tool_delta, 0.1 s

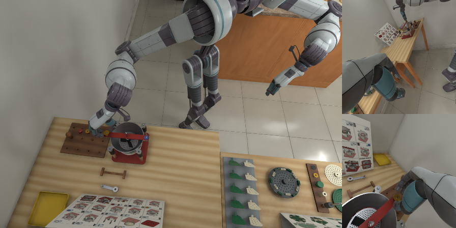R -291 910 420, -1 100 -1, -93 -1 -37, 31, tips 21 32 153, 34 84 154, 9 83 154. L 587 887 668, -3 100 1, 78 2 62, 23, tips 21 -28 153, 22 -88 154, 9 -54 93. Base. Camera 1113, 3 87 50, 100 -3 0

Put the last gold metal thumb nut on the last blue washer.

R500500483500500500501t500500500i500500500m500500500 L500500500500500500501t500500500i500500500m500500500 B500500500
